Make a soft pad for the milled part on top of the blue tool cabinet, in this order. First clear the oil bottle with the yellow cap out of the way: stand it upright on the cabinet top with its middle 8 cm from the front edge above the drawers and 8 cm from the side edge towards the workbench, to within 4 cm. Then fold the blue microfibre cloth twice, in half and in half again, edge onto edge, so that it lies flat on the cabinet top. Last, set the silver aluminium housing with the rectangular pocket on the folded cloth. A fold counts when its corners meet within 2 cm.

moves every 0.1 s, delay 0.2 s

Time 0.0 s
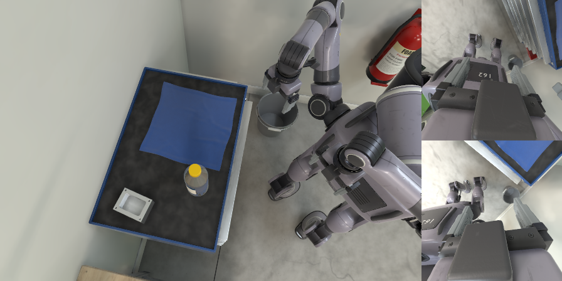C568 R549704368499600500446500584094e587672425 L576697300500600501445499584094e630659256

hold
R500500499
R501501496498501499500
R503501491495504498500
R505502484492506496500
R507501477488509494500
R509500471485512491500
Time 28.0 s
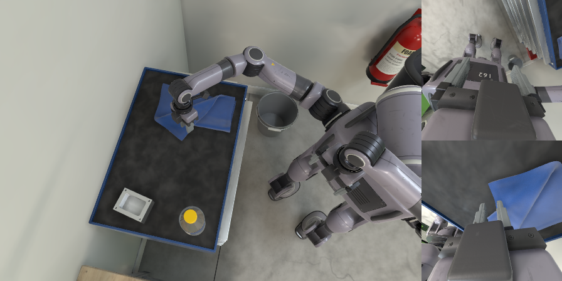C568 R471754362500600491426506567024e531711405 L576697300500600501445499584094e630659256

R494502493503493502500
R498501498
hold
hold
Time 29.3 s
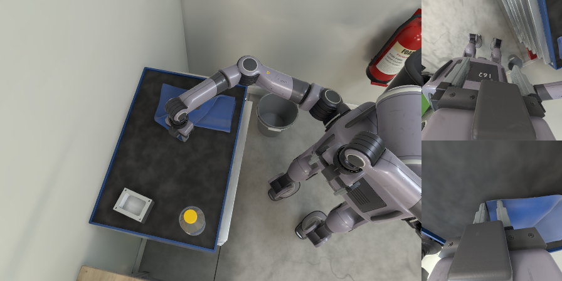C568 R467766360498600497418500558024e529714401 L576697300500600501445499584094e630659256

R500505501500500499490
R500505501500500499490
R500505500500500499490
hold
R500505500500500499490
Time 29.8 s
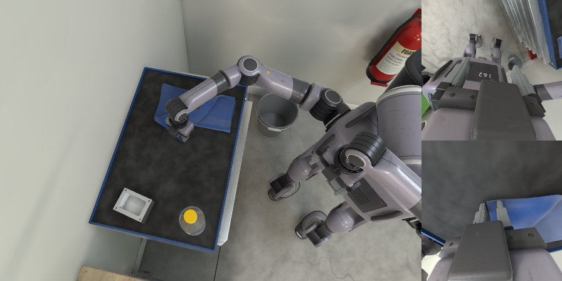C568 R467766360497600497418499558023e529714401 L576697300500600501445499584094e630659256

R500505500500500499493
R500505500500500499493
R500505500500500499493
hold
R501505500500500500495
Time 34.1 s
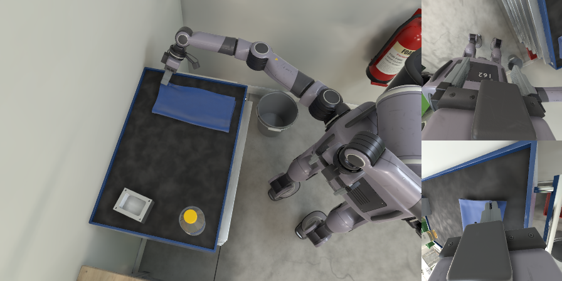C568 R447762420455580460505547588003e541722422 L576697300500600501445499584094e630659256

R500500501
hold
R500500500500500500522
R500500500
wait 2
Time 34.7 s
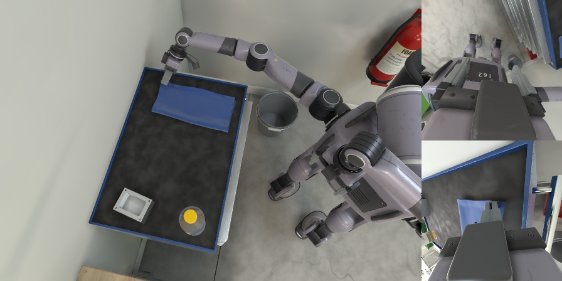C568 R447762420454580461505546588003e541722422 L576697300500600501445499584094e630659256

hold
hold
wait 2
R506490505500500500505
R513478508
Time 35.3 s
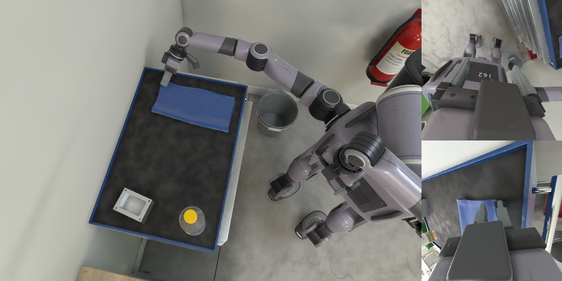C568 R447762420454580461506547588025e541722422 L576697300500600501445499584094e630659256

R519469503
R523468493501499500500
R528470485503496500500
R532476482505492500500
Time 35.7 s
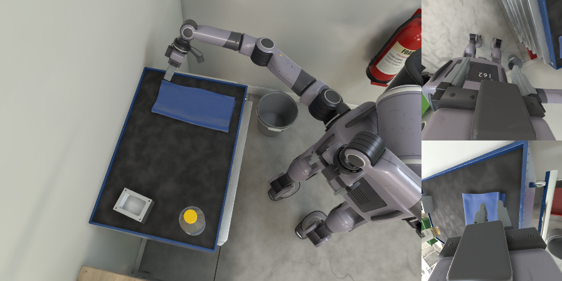C568 R454751421454580461505546589030e549721429 L576697300500600501445499584094e630659256

R536487482509485500500
R539498483513479500500
R539505483515477500500
R540506484515476500500
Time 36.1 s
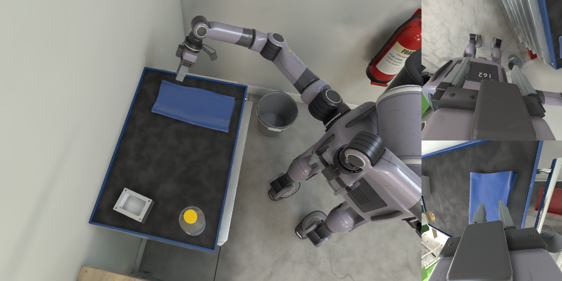C568 R468744414461584464488534593030e558724436 L576697300500600501445499584094e630659256

R540506484515476500500
R539506485515475500500e514508506
R539506485515475500500e512509505
R539506485515476500500
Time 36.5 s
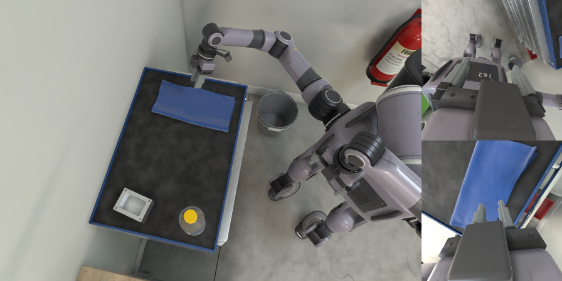C568 R485746407471591472457513589030e564726440 L576697300500600501445499584094e630659256

R539506485515476500500
R538506486515476500500
R538505486515476500500
R538505486515476500500
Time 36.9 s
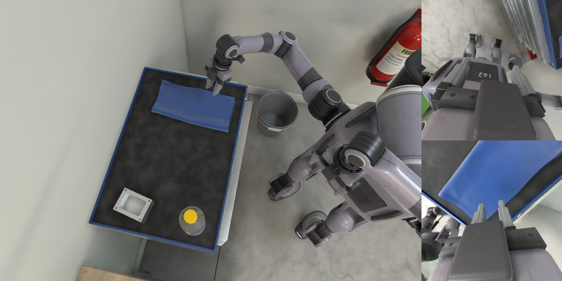C568 R501748401477596485429494571030e569728442 L576697300500600501445499584094e630659256

R536505486514476499500
R533505487513478499500
R526504490511483499500
R519503493508487499500e502493501
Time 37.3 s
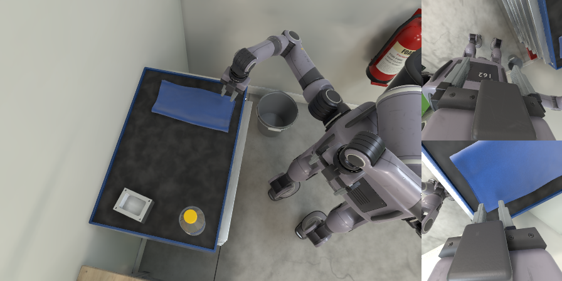C568 R516750395479598498411482542030e572729443 L576697300500600501445499584094e630659256

R510501496504493499500
R504501498
hold
hold
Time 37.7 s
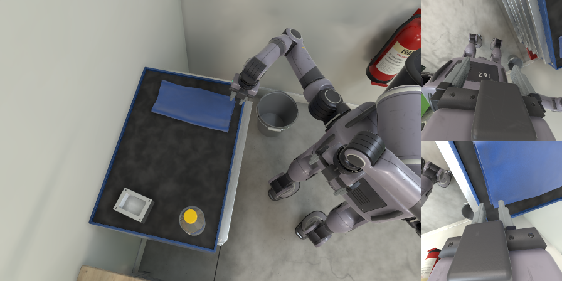C568 R521751393479598503407479530030e573727443 L576697300500600501445499584094e630659255

R494512491
R487525483
R485530481
R487527484
R493523490
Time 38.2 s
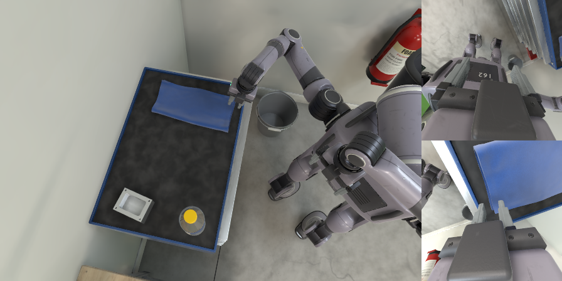C568 R517758388480598503407480529030e569725442 L576697300500600501445499584094e630659255

R497518495
R500511499
hold
hold
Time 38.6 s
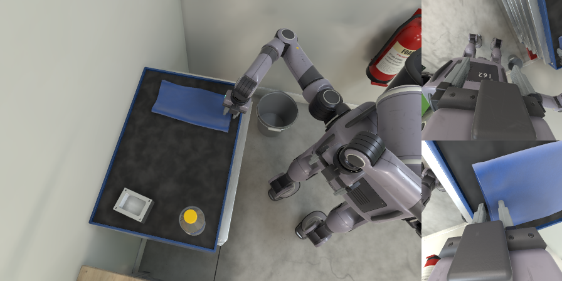C568 R515766385479598503407479529030e567725441 L576697300500600501445499584094e630659255

R500506500500500500470
hold
hold
hold
